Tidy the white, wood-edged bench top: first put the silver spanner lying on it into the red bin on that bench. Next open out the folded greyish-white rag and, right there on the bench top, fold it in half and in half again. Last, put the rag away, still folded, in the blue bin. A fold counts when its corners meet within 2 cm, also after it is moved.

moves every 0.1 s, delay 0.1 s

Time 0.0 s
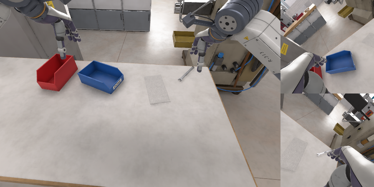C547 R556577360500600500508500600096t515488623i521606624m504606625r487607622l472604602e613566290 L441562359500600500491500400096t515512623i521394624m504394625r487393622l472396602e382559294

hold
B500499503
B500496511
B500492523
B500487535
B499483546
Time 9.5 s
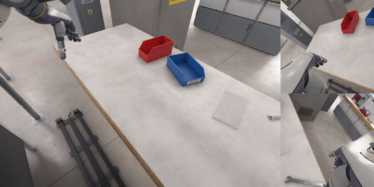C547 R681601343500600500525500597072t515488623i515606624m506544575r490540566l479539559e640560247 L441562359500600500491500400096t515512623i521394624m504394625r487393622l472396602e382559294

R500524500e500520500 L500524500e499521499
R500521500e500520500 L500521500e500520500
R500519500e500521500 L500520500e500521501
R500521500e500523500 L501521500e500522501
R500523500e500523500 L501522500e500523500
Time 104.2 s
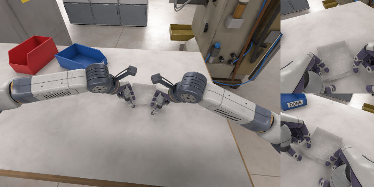C547 R515619334458589483502520598021t515521624i515572626m507544574r490540566l479539559e609592284 L494618342541589481498480402022t515478624i515428626m507457574r490460566l478461560e393571302

R500499500 L498490500
R500494500i499502499 L498487501
R500488502 L496485501
R499483509502500497500i500501500 L492485505502500500500
R499480518504499494500i500499501 L488485511504500501500
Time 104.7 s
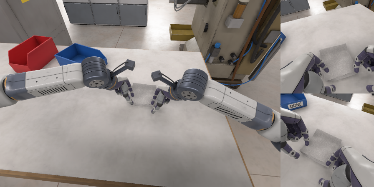C547 R515616335459589483502520598022t515521624i515573625m507544574r490540566l479539559e608591284 L492612343541589481498480402022t515478624i515428626m507457574r490460566l478461560e392568302

R499480531506499490500 L484486518506500502500
R500481541508499487500 L480488523508500503500
R500483545509499485500 L479490525510501504500
R499484543509498485500e478476523 L479490524510501504500
R499488533508499489500 L484492519507500503500e493493495
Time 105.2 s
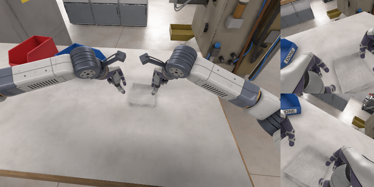C547 R516606354479598493502507600022t515521624i515572626m507544574r490540566l479539559e600582296 L483605354536593494498494400022t515478624i515428626m507457574r490460566l478461560e388565299

R500491522506500493500 L490495513505500502500
R501496511503500496500 L495498506
hold
hold
hold
R503501499502496501500 L496497497
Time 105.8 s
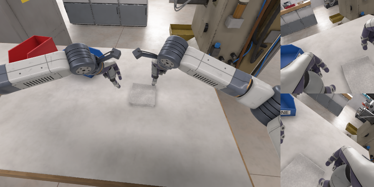C547 R516603362489599500502500600022t515521624i515572626m507544574r490540566l479539559e594576301 L479603359534594499498500400022t515478624i515428626m507457574r490460566l478461560e386563297

R507502499504491502500 L491493493
R512503498506485504500 L483488487
R516505497509480505500 L477485481
R519506497511477505500 L472482478
R520506497511475505500 L471480478
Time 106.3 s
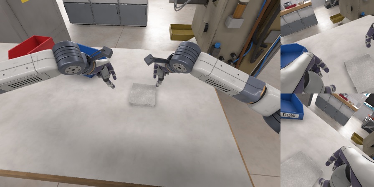C547 R521605362484598506482491598022t515521624i515572626m507544574r490540566l479539559e604579294 L472599354534594499498500400022t515478624i515428626m507457574r490460566l478461560e380561291

R521507498511474506500 L470480478
R521507498511474506500 L470480478
R519507498511475506500 L472482478500504502500
R516508499510476505500 L474482480501509504500
R513509501510478505500 L476483482503515507500
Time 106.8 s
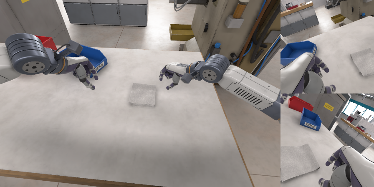C547 R530608361469594514443470576022t515521624i515572626m507544574r490540566l479539559e619581279 L456589342533594499496501400022t515478624i515428626m507457574r490460566l478461560e369556274

R509510502509479504500 L478484483504520510500
R507511501509480504500 L479485483504523512500
R505510501509480504500 L480485484504524513500
R505510501509481504500 L481486484504524513500
R505509501508482504500 L482487485504523512500
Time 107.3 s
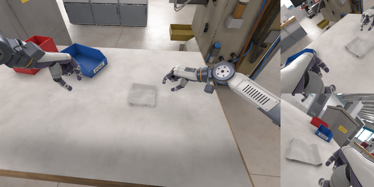C547 R535613361457589516423454544022t515521624i515572626m507544574r490540566l479539559e618589276 L444581333515599497461503408022t515478624i515428626m507457574r490460566l478461560e364554262

R504508501506486503500 L486490489503518509500
R502505501504491502500 L491493493501512506500
R501503500502495501500 L495497496500506503500
L498499499500502501500
hold
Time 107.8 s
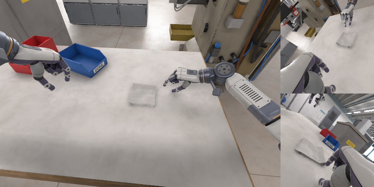C547 R536616361449585514418447522022t515521624i515572626m507544574r490540566l479539559e613594278 L437576328500600500437500422022t515478624i515428626m507457574r490460566l478461560e363553257

hold
L508504505500498500500
L518508511499495500500
L531513519498492501500e513498538
L541517527498489501500
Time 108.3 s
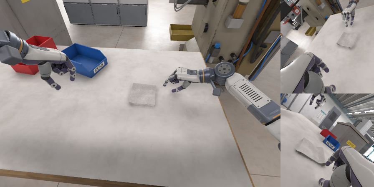C547 R537616362449585514418447522022t515521624i515572626m507544574r490540566l479539559e613594278 L442578331500600499441499419022t515478624i515428626m507457574r490460566l478461560e364553262

L549520531498487501500
L552522532498486501500
L553523533498485501500
L553523534498485501500
L554523534497485501500
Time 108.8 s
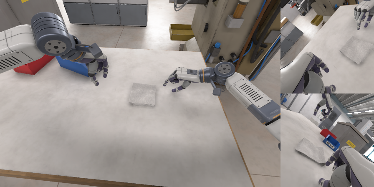C547 R537616361449585514418447522022t515521624i515572626m507544574r490540566l479539559e613594278 L468588347499600494462494408022t515478624i515428626m507457574r490460566l478461560e380553292

L553522533498486501500e557503546
L552523533498486501500e559503539
L549523531498487501500e558504532
L544525526499489501500e553510524
L537525521500492501500e543512516
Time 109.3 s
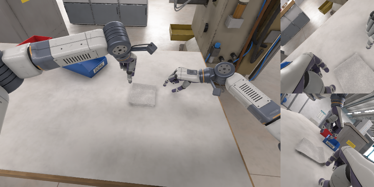C547 R536616361449585514418447522022t515521624i515572626m507544574r490540566l479539559e613594278 L495601363499599489485488402022t515478624i515428626m507457574r490460566l478461560e410555314

L528527515500496500500e532512510
L521528510
L513524506
L507520504500500500500
L503516502
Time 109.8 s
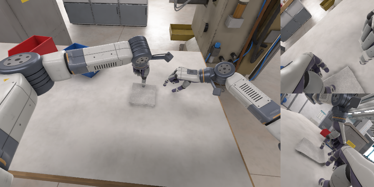C547 R536616361449585514418447522022t515521624i515572626m507544574r490540566l479539559e613594278 L507614369499599488491488401022t515478624i515428626m507457574r490460566l478461560e426562319

L501512500
L500509499
L500507500
hold
hold
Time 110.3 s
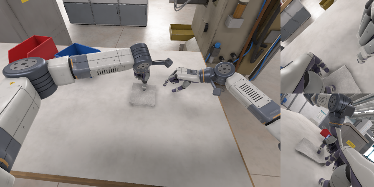C547 R537616361449585514418447522022t515521624i515572626m507544574r490540566l479539559e613594278 L507619369499599488491488401022t515478624i515428626m507457574r490460566l478461560e427565319

hold
Lt500494500i499506500
hold
L500500500t500494500i500506500
Lt500495500i501507500
Lt500496500i501507500
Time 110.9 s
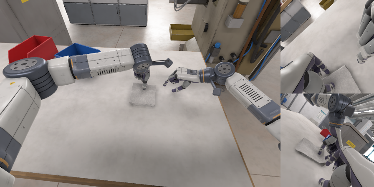C547 R537616361449585514418447522022t515521624i515572626m507544574r490540566l479539559e613594278 L507619369499599488491488401012t515472625i515434626m507457574r490460566l478461560e428565319

Lt500496500i501507500
Lt500495500i500507500
Lt500495500i500506500
Lt500495500i501507500
Lt500495500i501507499
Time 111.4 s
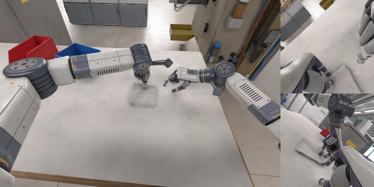C547 R537616361449585514418447522022t515521624i515572626m507544574r490540566l479539559e613594278 L507619369499599488491488401000t515465625i516444626m507457574r490460566l478461560e428565319

Lt500495500i501507499
Lt500494499i501506498
Lt500493499
Li500502499
Lt501489497i502510497m500500499r500500499l500500499
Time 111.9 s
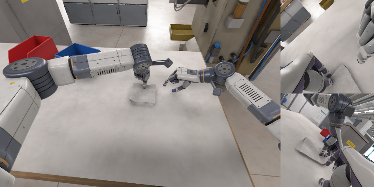C547 R537616361449585514418447522022t515521624i515572626m507544574r490540566l479539559e613594278 L507619369499599488491488401000t515462625i516447626m507457574r490460566l478461560e428565319

Lt502482493i503519493m500500497r500500497l501500497
Lt503477490i505525489
Lt502475490i503524489m500500497r500500497l501499497
Lm500500497r500500497l501499497
Lm500500497
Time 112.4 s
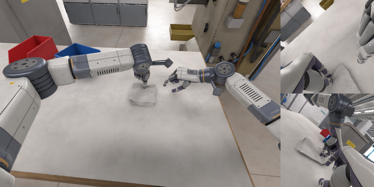C547 R537616361449585514418447522022t515521624i515572626m507544574r490540566l479539559e613594278 L507619369499599488491488401000t514461625i516448626m507457571r490460562l479461556e428565319

Lt503476490m500500497r500500497l500500498
Lm500500497l500500498
Lm500500497r500499497l500500498
Lt503479491i504521491m500500499r500500499
Lt502492496i502507496m500500503r500500502l500500502
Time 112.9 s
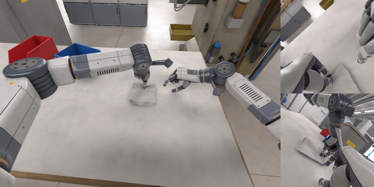C547 R537616361449585514418447522022t515521624i515572626m507544574r490540566l479539559e613594278 L507619369499599488491488401000t514461625i516448626m507457566r490459558l479460553e428565319

Lt501507499i499491499m500500506r500501504l500501504
Lt500513500i498484500m500500506
Lt501515501i498484500m500500505
Lt500509500i499491500r500500502l500500502
Lt500502500i500499500r500500502
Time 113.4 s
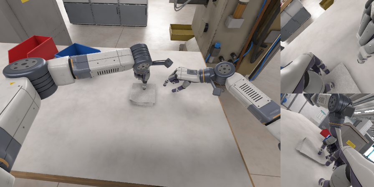C547 R537616361449585514418447522022t515521624i515572626m507544574r490540566l479539559e613594278 L507619369499599488491488401014t515473625i515432625m507457573r490460562l479461557e428565319

Li500501500r500500502
Lr500500502l501500502
L500499501
Ll500500501
L500499502
hold
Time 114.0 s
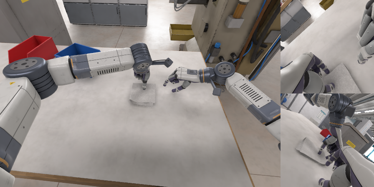C547 R537616361449585514418447522022t515521624i515572626m507544574r490540566l479539559e613594278 L507619370499599488491488401014t515474624i515432625m507457574r490460565l479461559e428565319

L501499502
L501498501
L500497501
L500494502
L500490502
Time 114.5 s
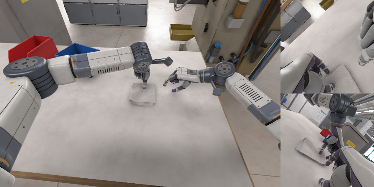C547 R537616361449585514418447522022t515521624i515572626m507544574r490540566l479539559e613594278 L507618370499599488491488401014t515474624i515432625m507457574r490460565l478461559e428565319

L498487500500500499500t500505500i500495500
L495486497501500497500
L487485491502499493500
L477486482503499489500e458500487
L470487475504499486500e445503479
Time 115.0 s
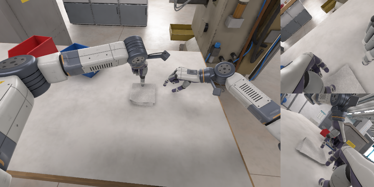C547 R536616361449585514418447522022t515521624i515572626m507544574r490540566l479539559e612594278 L504611368506599490491491401022t515478625i515428625m507457574r490460565l478461559e423563318

L467489472505499484500e441506472
L471491475504499486500
L479494481503500490500
L490497490501500494500
L496499496
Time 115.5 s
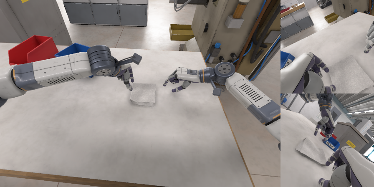C547 R537616361449585514418447522022t515521624i515572626m507544574r490540566l479539559e613594278 L491606357528596498491501400022t515479624i515427625m507457574r490460565l478461559e398565306

hold
hold
R496499502500500499500 L504502497
R492498504 L508503492498500501500
R485497507499500498500e493493512 L515505485496500502500
R481496510499500497500 L521507481494500502500
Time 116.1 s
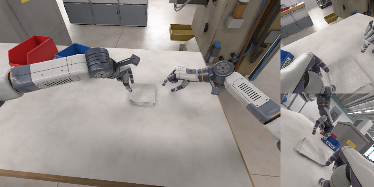C547 R535615362450585514418448522022t515521624i515572626m507544574r490540566l479539559e612594279 L492606355529596497491499400022t515479624i515427625m507457574r490460565l478461559e396566306

R477494511499500496500 L524508477493501502500
R476494512499500496500 L525509476493501502500
R475493512499500496500 L525508476493500502500
R476494511499500496500 L525509476493500503500e525501513
R479497510 L521510479494500502500e521501510
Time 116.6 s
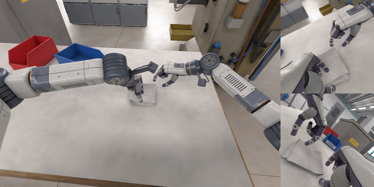C547 R524613368455589512414454523022t515521624i515572626m507544574r490540566l479539559e605590289 L504611343525596485491487401022t515479624i515427625m507457574r490460565l478461559e407568312

R484501508500501498500 L516510484496500502500
R488506505 L510511490497501501500
R493509502500500499500 L505511496
R497511501 L501511499
R499509500 L500509500
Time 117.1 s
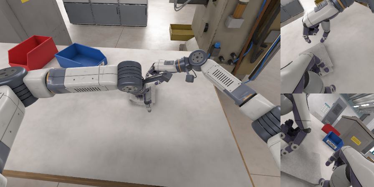C547 R516614372458590511413457524022t515521624i515572626m507544574r490540566l479539559e598589293 L511616335522595478490480402022t515479624i515427625m507457574r490460565l478461559e414570315

R499507500 L501507501
R500504500 L502504501
R500502500 L503502502
L504501503
L505501503
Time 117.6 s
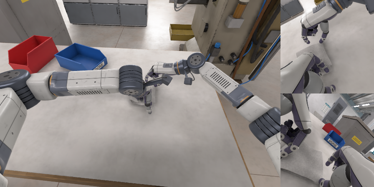C547 R516617372458590511413457524022t515521624i515572626m507544574r490540566l479539559e597590293 L512619335523595479490480402021t515479624i515428625m507457574r490460565l478461559e415571315

L505501503
R500500500 L504501503
R500499500 L504500503i499498501
R500496500 L503499503
R501493500 L502497502
